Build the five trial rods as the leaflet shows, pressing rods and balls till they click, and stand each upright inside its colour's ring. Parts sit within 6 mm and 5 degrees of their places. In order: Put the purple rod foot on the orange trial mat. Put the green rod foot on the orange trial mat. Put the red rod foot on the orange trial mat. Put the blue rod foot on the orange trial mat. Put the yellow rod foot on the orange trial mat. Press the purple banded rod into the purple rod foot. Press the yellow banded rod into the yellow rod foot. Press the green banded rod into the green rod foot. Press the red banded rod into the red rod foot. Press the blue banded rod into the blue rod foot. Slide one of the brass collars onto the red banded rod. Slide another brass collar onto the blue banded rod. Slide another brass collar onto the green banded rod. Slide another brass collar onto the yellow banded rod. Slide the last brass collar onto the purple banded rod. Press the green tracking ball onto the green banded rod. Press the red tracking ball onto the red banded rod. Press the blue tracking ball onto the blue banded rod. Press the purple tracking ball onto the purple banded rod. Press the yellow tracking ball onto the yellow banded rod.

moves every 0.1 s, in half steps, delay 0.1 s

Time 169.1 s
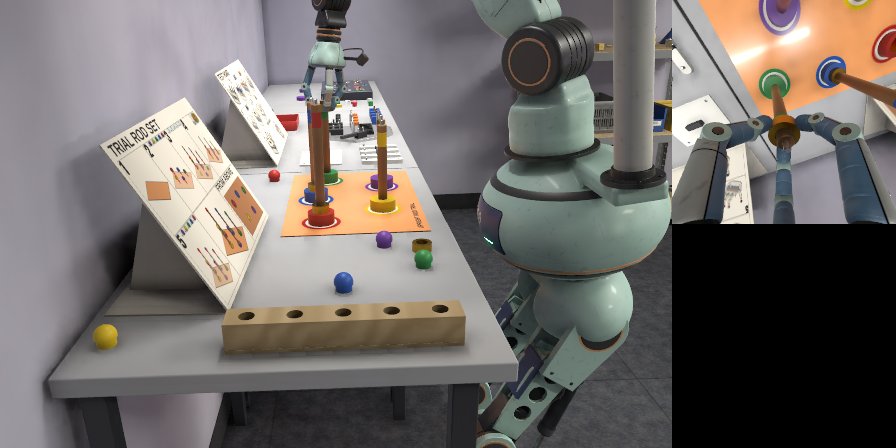C520 R489558616486598488425482437031t500477645i520511646m480511646e543455560

R505528504476500530500
R505530504476500530500t500501500i496498499
R505530504477500528500m502499499
R505534504478500524500i497498499
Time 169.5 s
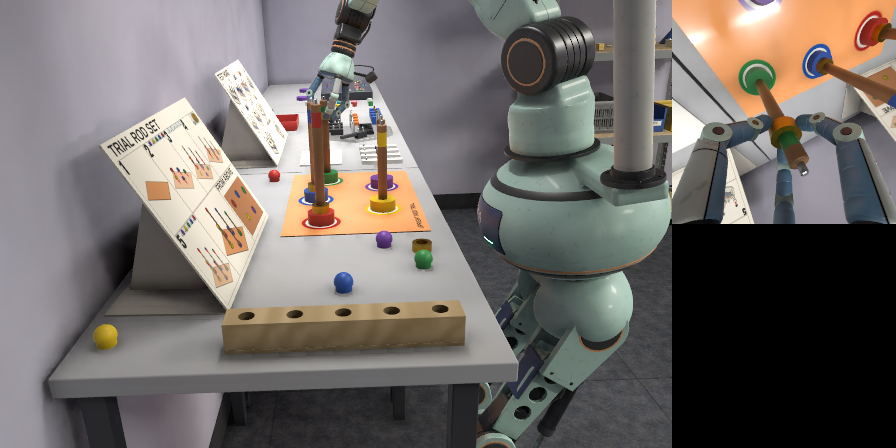C520 R489564616466590472431456442032t500476646i521512646m480512646e545459569

R501546503488500515500
R500558500495500507500
R500562500t500501500i497499499
R502562501
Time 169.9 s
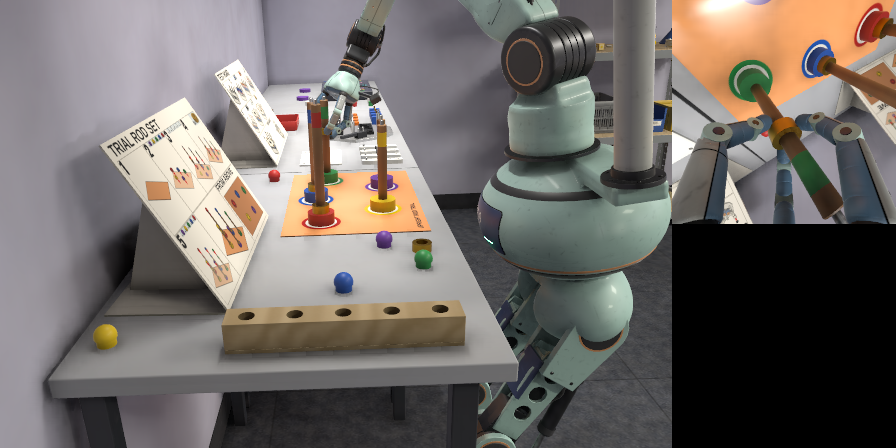C520 R489574616458584465436445446032t500476646i521511646m479512646e545466577

R502564501
R502560501
R500548500
R500534500m502498499
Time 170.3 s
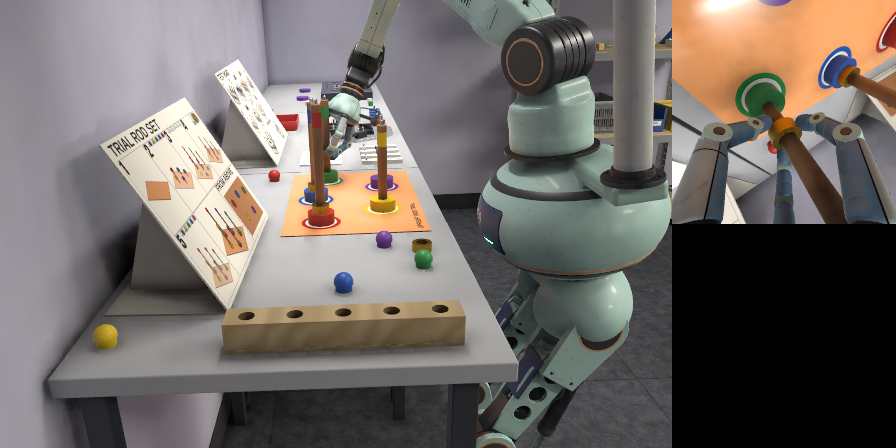C520 R489588616458584465436445446032t500476646i521512646m479512646e543474581

R502524501t500501499m502499499
R502520501
R500512500
hold
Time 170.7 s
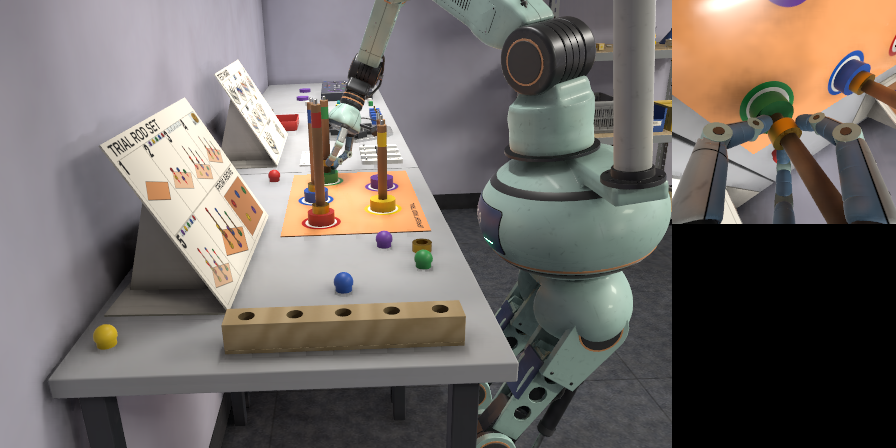C520 R489593616458584465436445446032t500476646i521512646m479512646e541478583

hold
hold
R500498500i498499500m501499500
R500496500i500500501m501500500
R501494503t500498500i502501500m498501500
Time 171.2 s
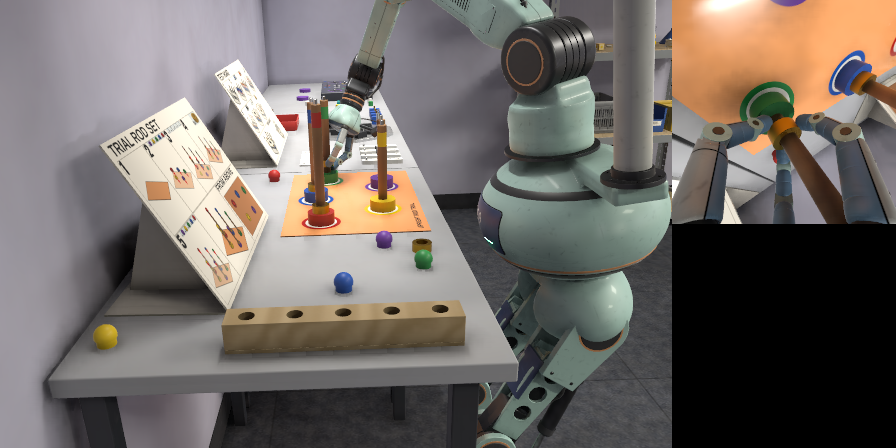C520 R489593616458584465436445446032t500476646i521511647m479512646e541478583

R501494503t500495500i504502499m496502500
R503494503t500492500i507504499m493504500
R504496501t500492500i506504500
R502498501
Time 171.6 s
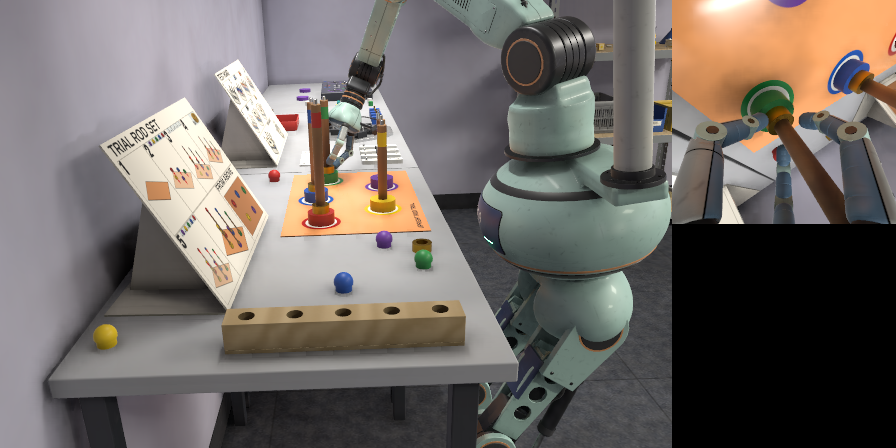C520 R490592616458584465436445446044t500470646i526514646m474515646e542478583

Rt500499500
hold
hold
R513484511
R528468523
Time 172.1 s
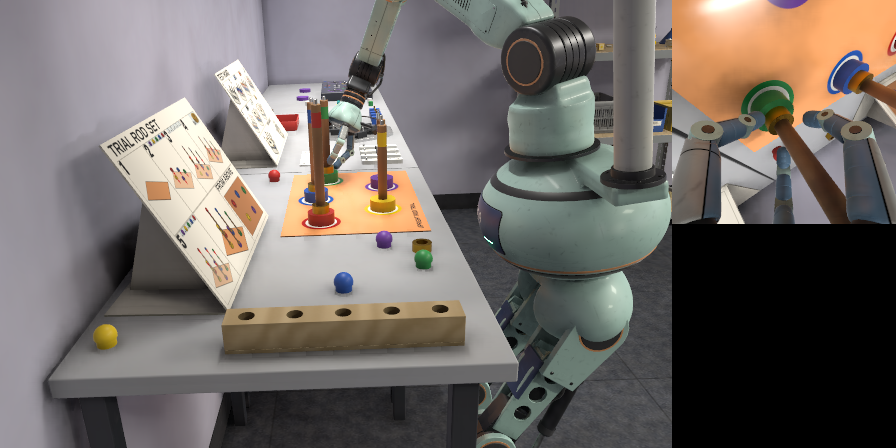C520 R490592617458584465436445446050t500467646i529516646m471516646e542477583

R536458530
R540454532t500499500m499501500
R541450534
R541442534
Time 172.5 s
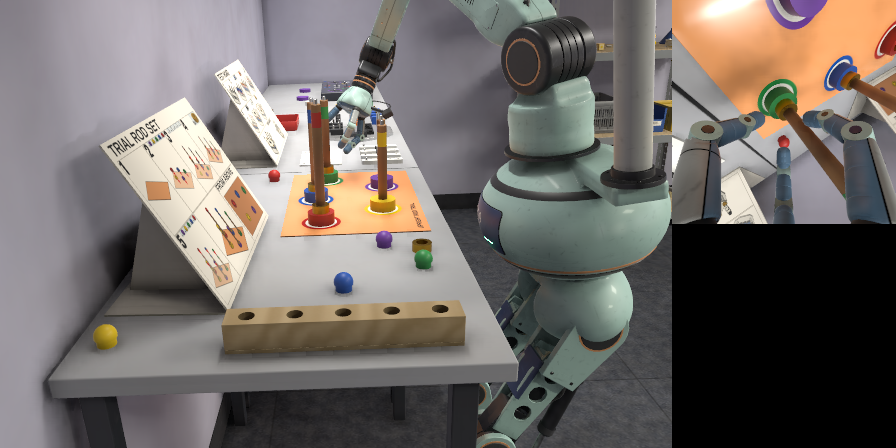C520 R497583622458584465436445446050t500467646i529516646m471516646e547473584

R537424528502500494500
R525406518505500491500
R503398497511500487500
R482398479515500482500
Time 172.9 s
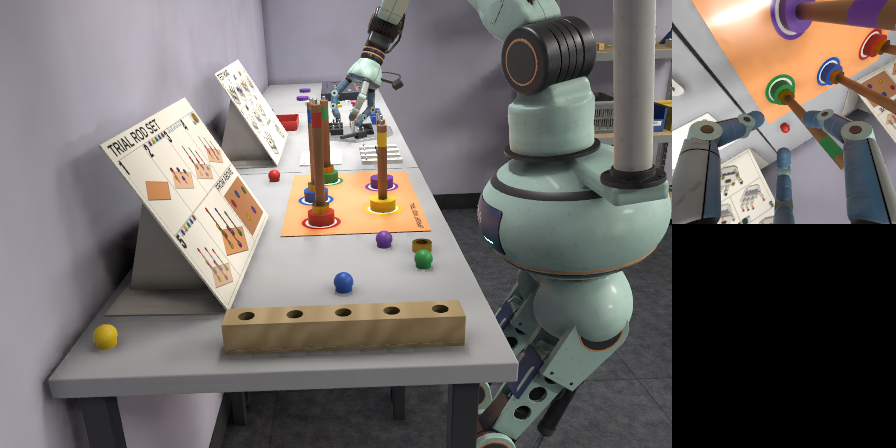C520 R505564628461587468433450445052t500466646i529516646m470517646e553465581

R461406462517500476500
R446416450518500475500
R432434441520498475500
R427454433520498475500
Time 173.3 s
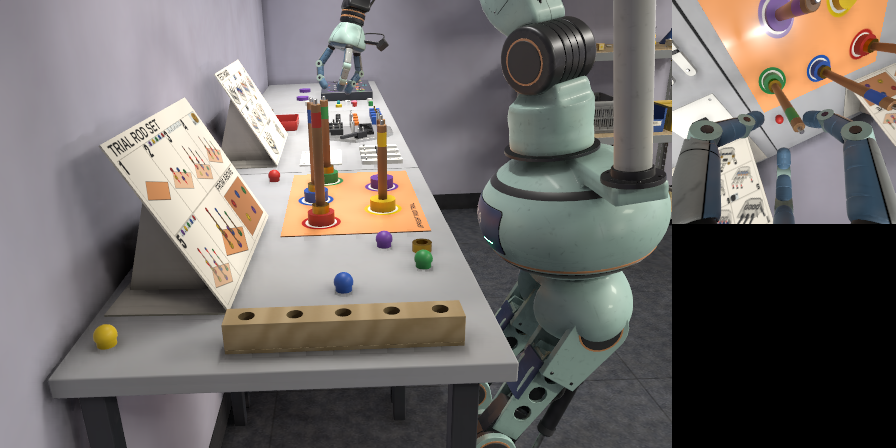C520 R496545620477595481426470439052t500466646i529516646m470517646e551452564

R421474424520500475500
R421490420519500477500
R424508417516500480500
R428520416513500483500
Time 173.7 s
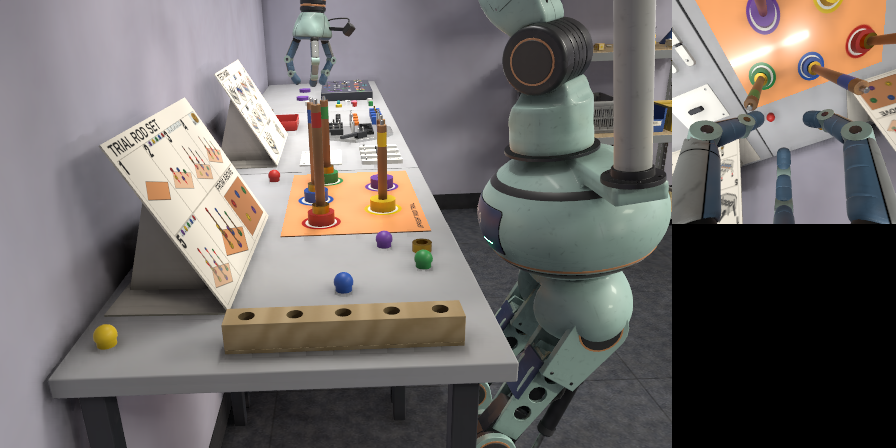C520 R480540604494600496423493436052t500466646i529516646m470517646e544449551

R435530416508500490500
R442534415
R447534412
R448532415
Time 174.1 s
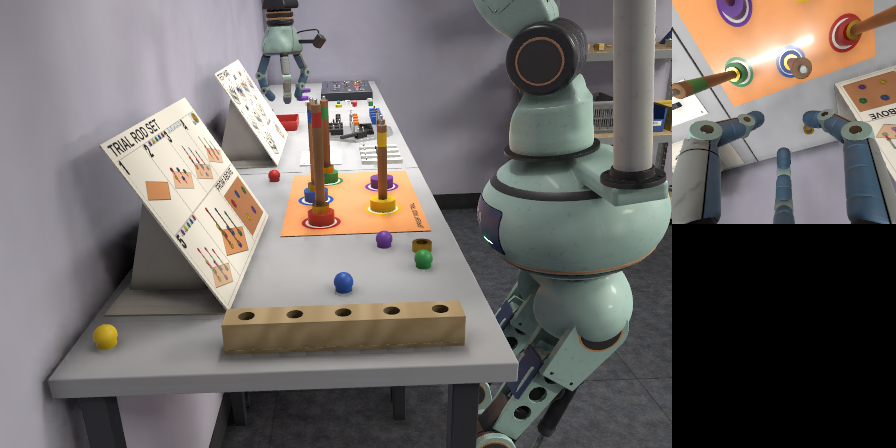C520 R468546588501600501423501436052t500466646i529516646m470517646e535452544

R457524431
R469516450
R484506475
R495502492
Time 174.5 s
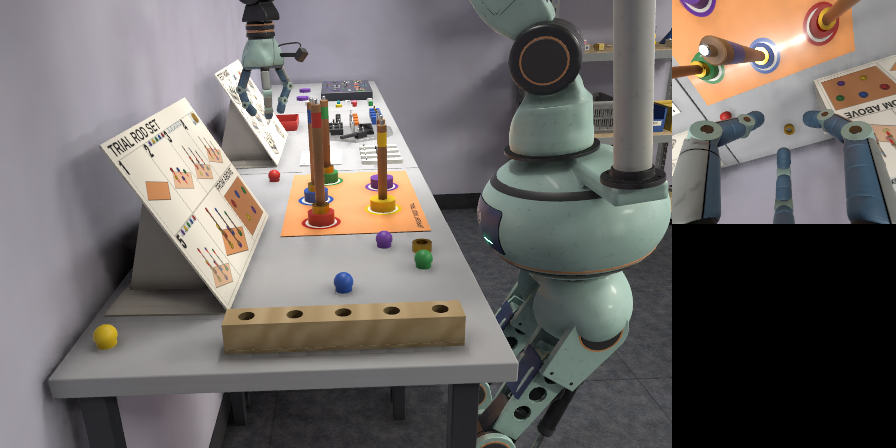C520 R458552572500600501423501436052t500466646i529516646m470517646e530454539

hold
hold
hold
B499497500
B499493500
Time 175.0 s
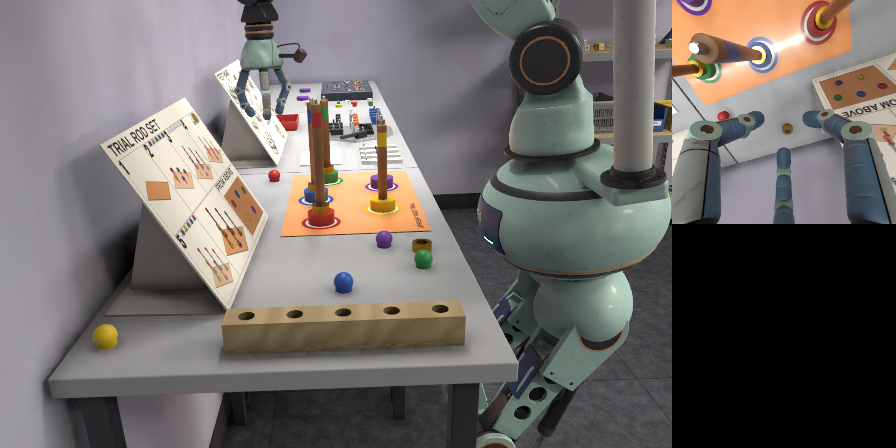C520 R458552572500600500423500436052t500466646i529516646m470517646e530454538

B498489500
B498484500
B497479500
B496476501
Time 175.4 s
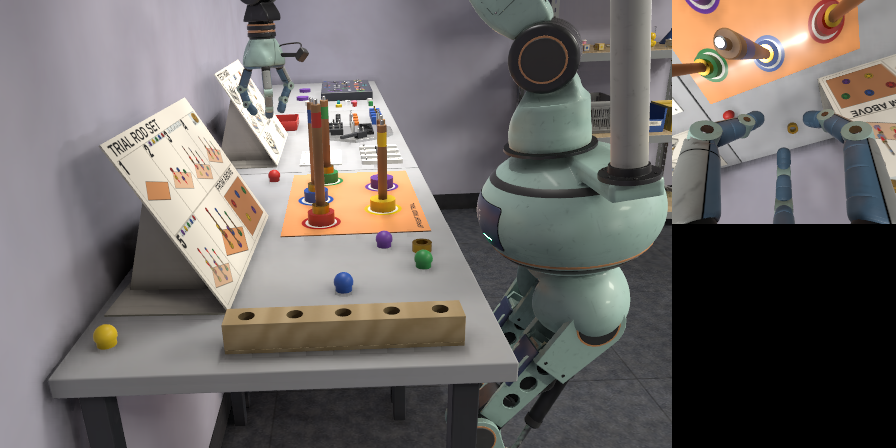C520 R458552577500600500423500436052t500466646i529516646m470517646e531454543

B496473501
R500500500 B496469500
B495467500
B495465500
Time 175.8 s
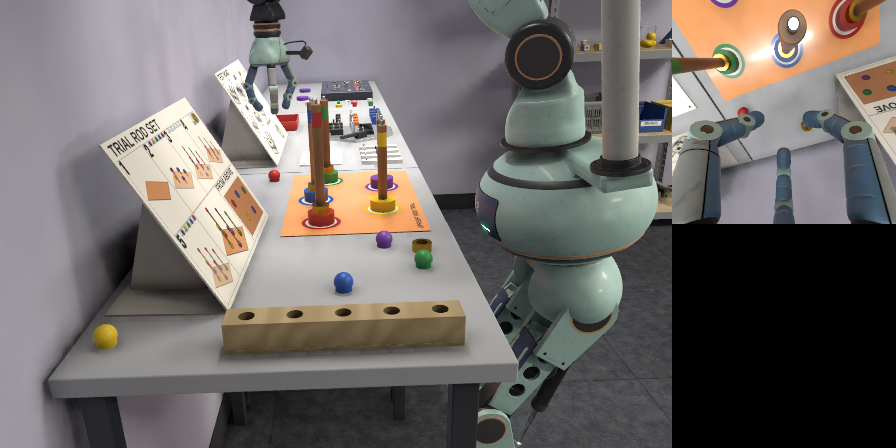C520 R460552590500600500423500436052t500466646i529516646m470517646e532454554

B495464501
B494463501
B494463500
B494463500
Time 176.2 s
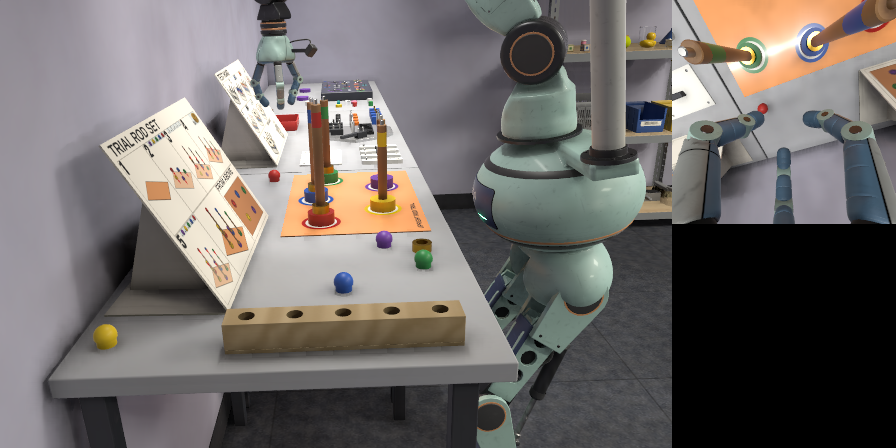C520 R463552605500600500423500436052t500466646i529516646m470517646e535454570

B495464500
B495466501
B495468501
B496471500
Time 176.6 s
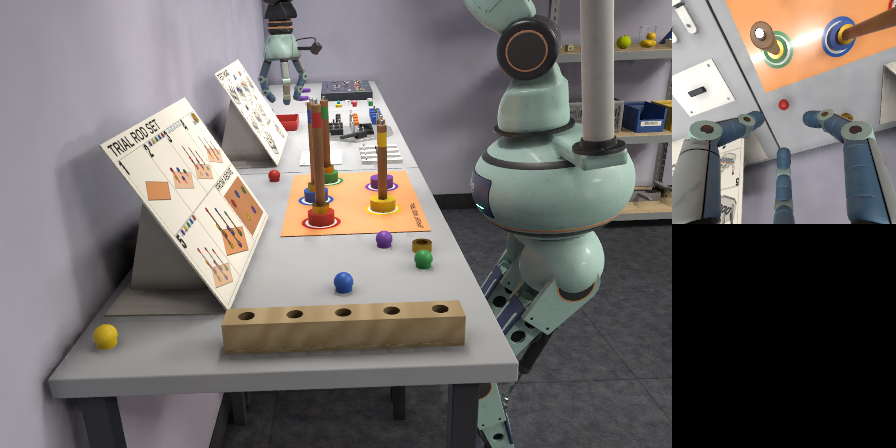C520 R465552621500600500423500436052t500466646i529516646m470517646e537454586

B496474500
B497477500
B497481500
B498486500
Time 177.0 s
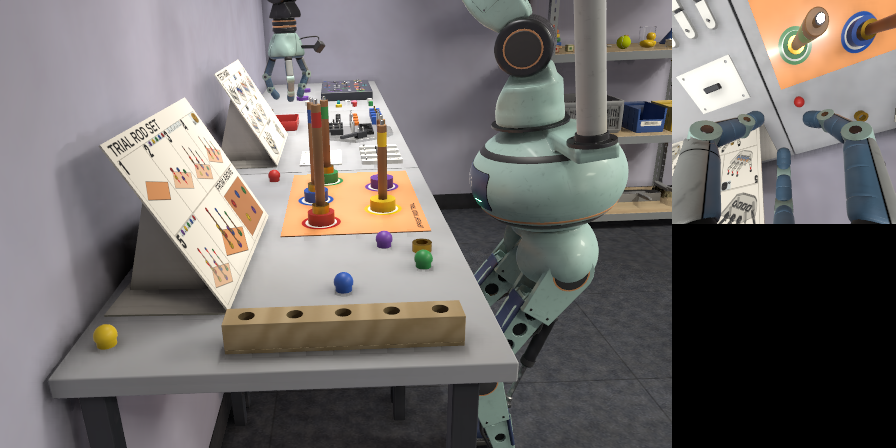C520 R466552632500600500423500436052t500466646i529516646m470517646e539454597

B498491500
B499495500
hold
hold
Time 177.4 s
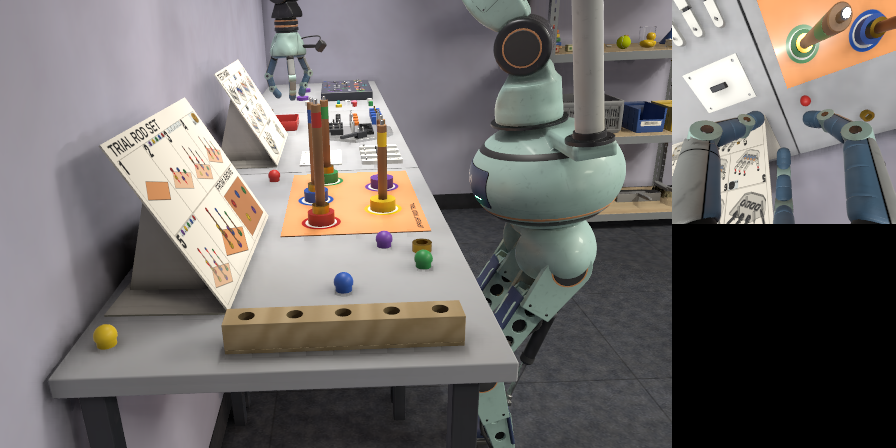C520 R467552635500600500423500436052t500466646i529516646m470517646e540454602

R497500497
R487502482
R474506467
R458514446
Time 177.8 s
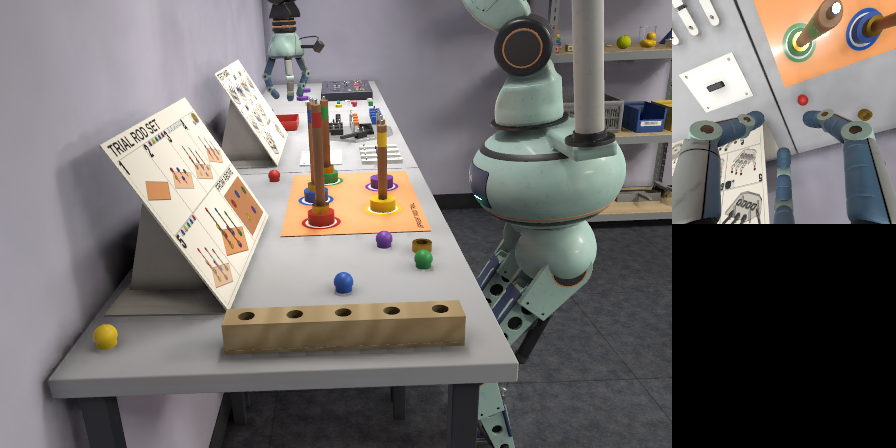C520 R465552633500600500423500436052t500466646i529516646m470517646e539455601

R445522430
R440530426
R440534426
R442536427
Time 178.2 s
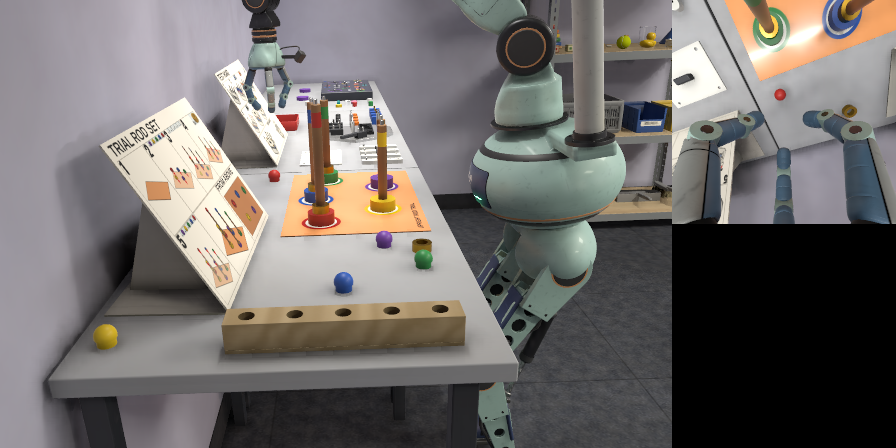C520 R453557618500600501423501436052t500466646i529516646m470517646e532460597

R442538427
R444544428
R447550431
R450558432
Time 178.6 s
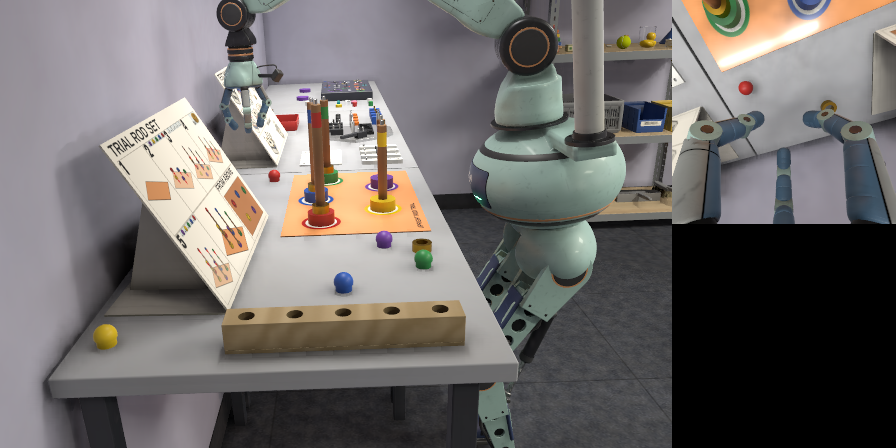C520 R441566602501600501423501436052t500466646i529516646m470517646e522471591

R452562435
R453566438
R456568441
R462566447
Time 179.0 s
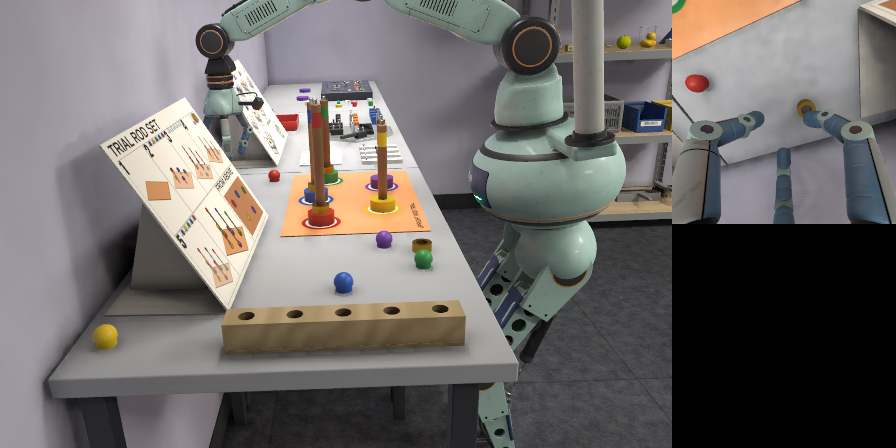C520 R430580588501600500423501436052t500466646i529516646m470517646e513486585

R468564454
R478552473
R490540488
R497522497
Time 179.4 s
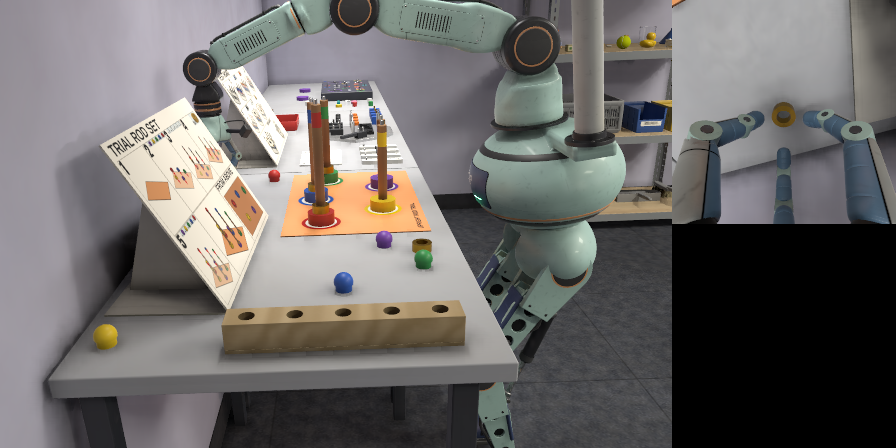C520 R425591580500600500423501436052t500466646i529516646m470517646e507502580

hold
hold
hold
hold
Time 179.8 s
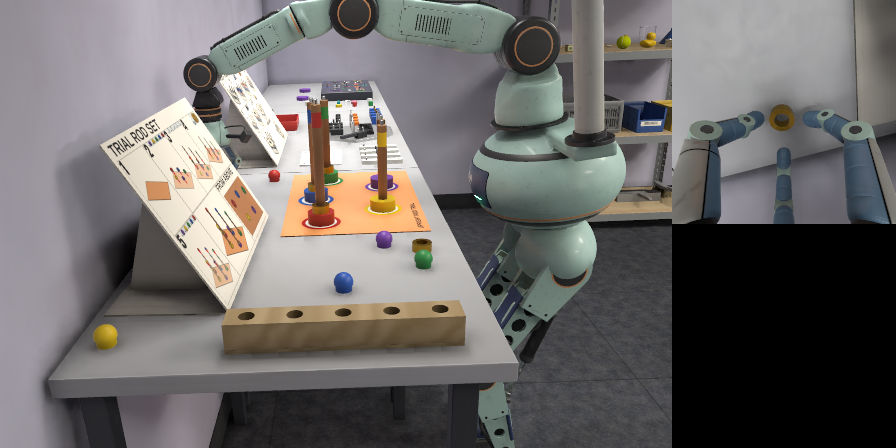C520 R424594580500600500423500436052t500466646i529516646m470517646e507504580

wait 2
R501514503
R502528505t500503500i497499500m504498500
R502536505
R501534503t500501500i499500500m501500500
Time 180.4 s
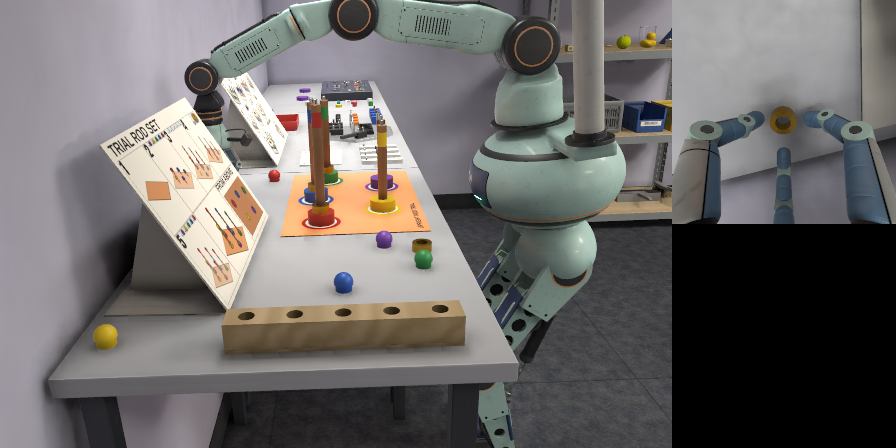C520 R424596580500600500423500436052t500466646i529516646m470517646e507506580

R500528500t500503500i495497499m504498499
R500520500t500501500i499499500m501500500
Rt500503499i495497498m506497498
Rt500499501i501501501m499501501
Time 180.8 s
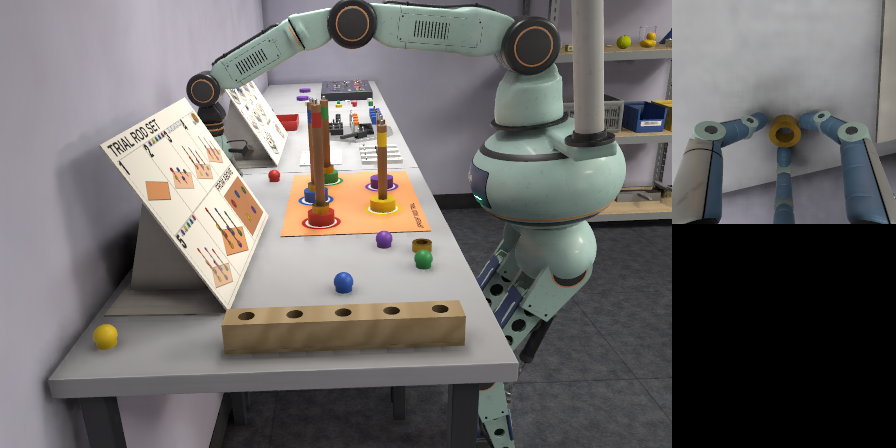C520 R424603581500600500423500436042t500470646i524514646m475515646e506509580

R500506500t500503500i496498499m503498499
Rt500507498i491495497m508495497
Rt500512496i485491494m515491494
hold
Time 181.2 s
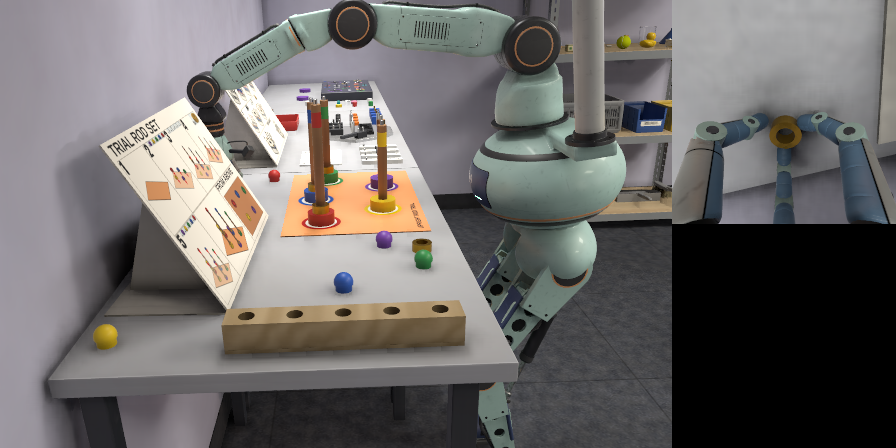C520 R425603581500600500423500436035t500473645i521512645m479512645e506510580

R501502498t500509498i488493495
Ri488494495
Rm512495495
R501500498
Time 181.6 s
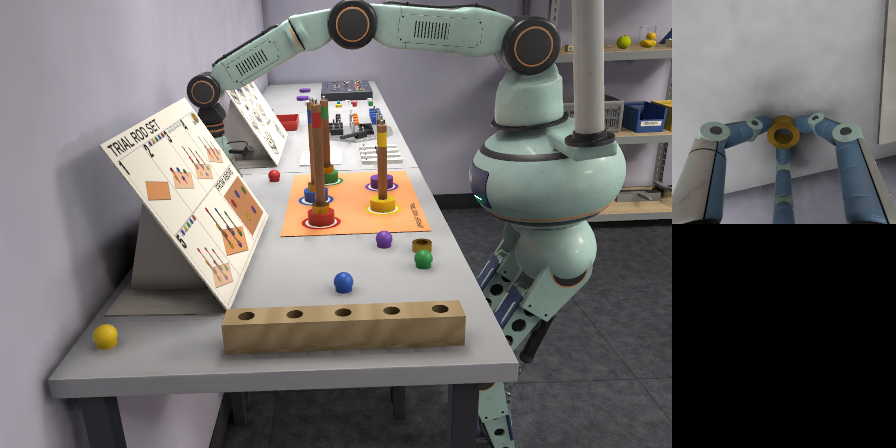C520 R425603581500600500423500436030t500476645i519510644m480510644e506509580

R501486498
R506466496
R522444491
R540430485
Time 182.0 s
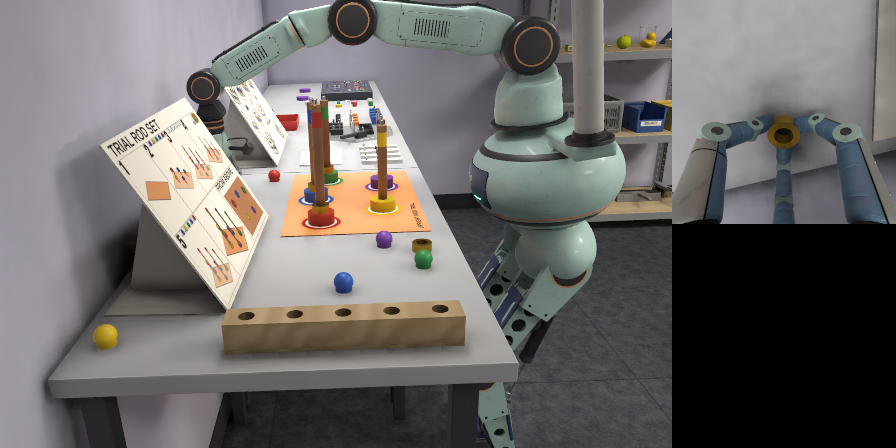C520 R425600580500600500423500436030t500476645i519511645m480511644e506506580

R551420483
R556416480
R559414479
R561416478
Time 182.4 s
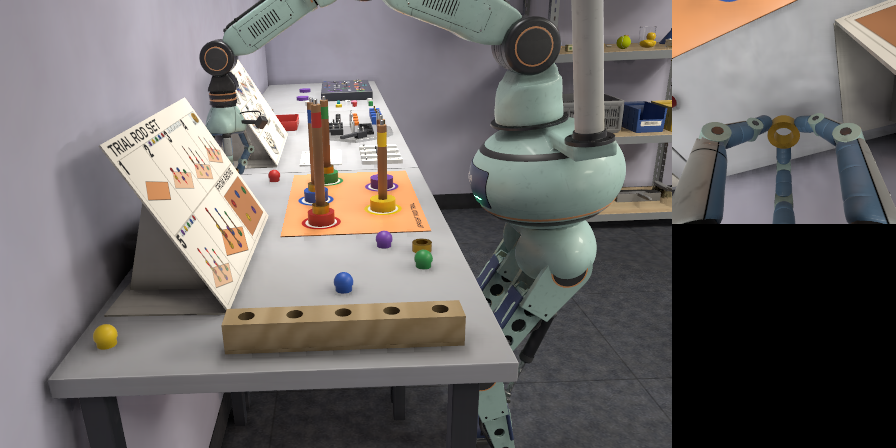C520 R435584577499600500423499436030t500476645i519511645m480511644e514483578

R561416478
R561418480
R563420479
R566420478
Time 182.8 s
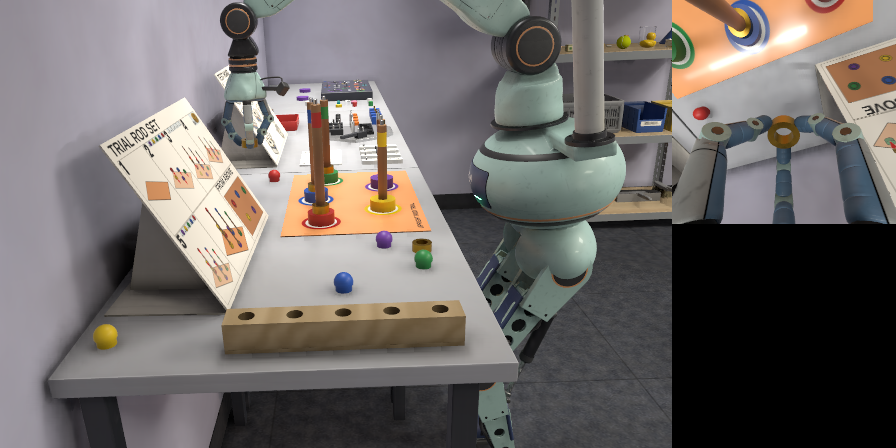C520 R448566572499600500423499436030t500476645i519511645m480511644e527464577

R566422478
R567424480
R572428480
R576430479
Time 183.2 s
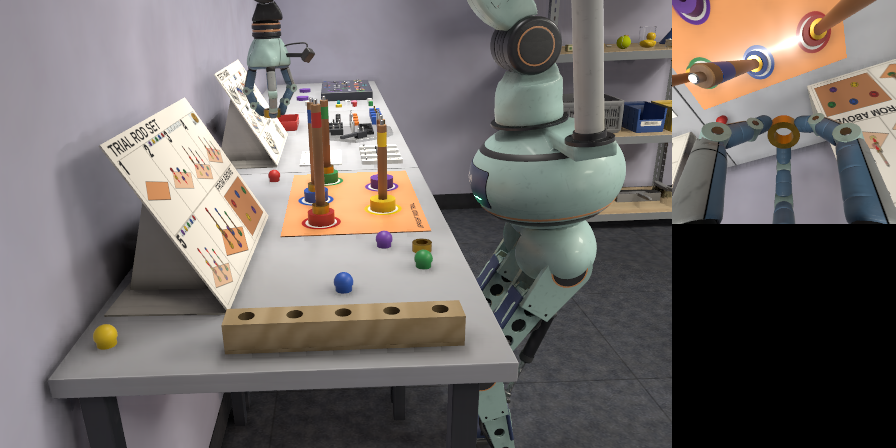C520 R463549567499600500423499436030t500476645i519511645m480511644e542449576

R580438481
R584444480
R592454481
R596466482t500508496i487494494
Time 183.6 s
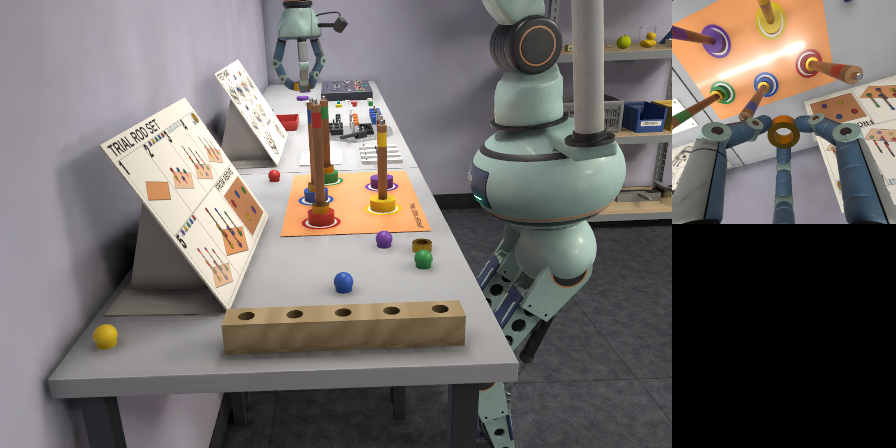C520 R478537564499600500423499436030t500476645i519511645m480511644e560439576

R600482484
R600498484
R600516484
R592534487
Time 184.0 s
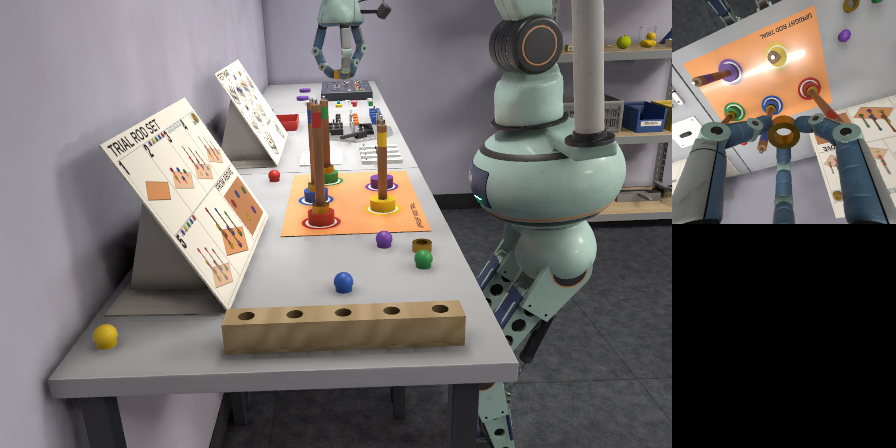C520 R502532559499600500423499436030t500476645i519511645m480511644e579432579

R574552489
R556564493
R531560497
R510546497
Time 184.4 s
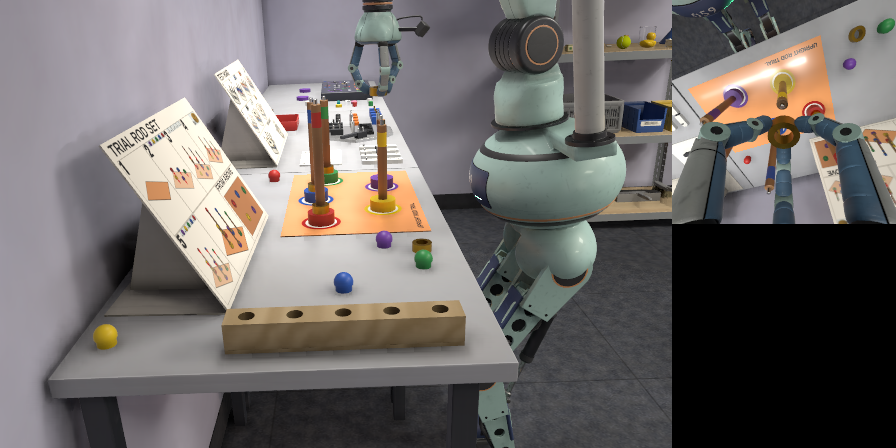C520 R519542557499600500423499436030t500476645i519511645m480511644e587431580

R500524500
R500508500501500498500
hold
Rm512496495
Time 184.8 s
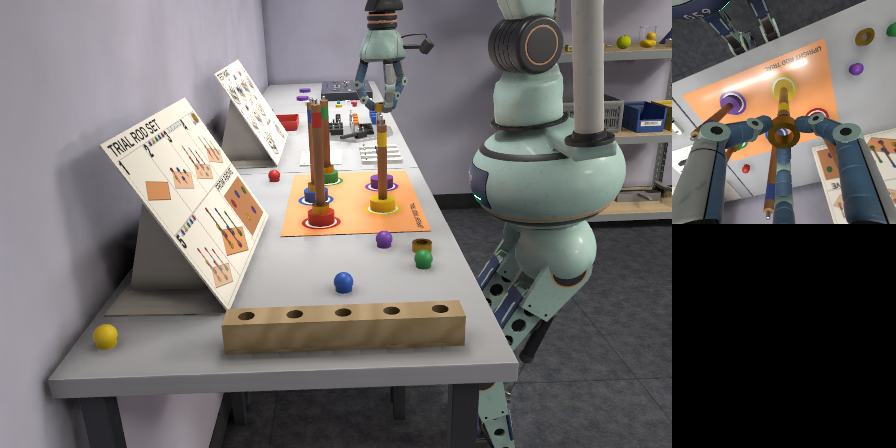C520 R520549557500600500423500436030t500476645i519511645m480511644e583431579

hold
hold
hold
R497512501
